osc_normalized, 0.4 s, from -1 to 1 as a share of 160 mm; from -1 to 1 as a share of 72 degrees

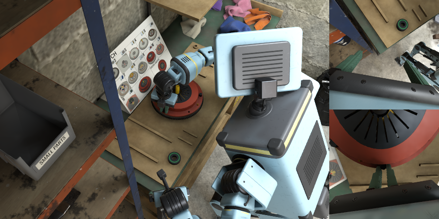R 533 48 71, 0 0 -100, -98 -19 0, 14. L 289 399 154, 33 -35 -88, -72 -70 0, 110. Base. Camera 89 723 1237, 31 -48 -82, -84 -55 0

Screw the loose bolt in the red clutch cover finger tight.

[0.028, -0.001, -0.001, -0.002, 0.001, -0.418, 1.00, 0.000, 0.000, 0.000, 0.000, 0.000, 0.000, -1.00, 0.000, 0.000, 0.000]
